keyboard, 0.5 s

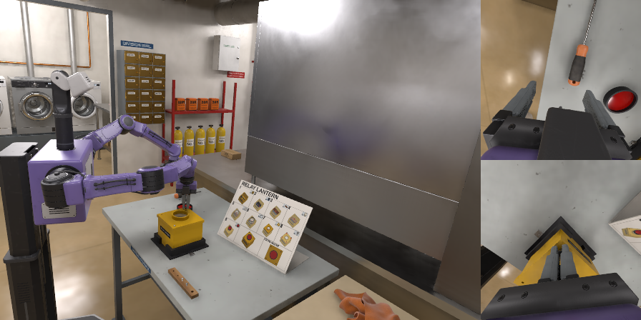R -213 656 1399, 0 100 0, 100 0 9, 8. L -363 717 1845, 0 100 0, 68 0 -73, 94. Base. Camera 809, 2 28 96, 100 -8 0

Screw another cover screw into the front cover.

R> f1 x8
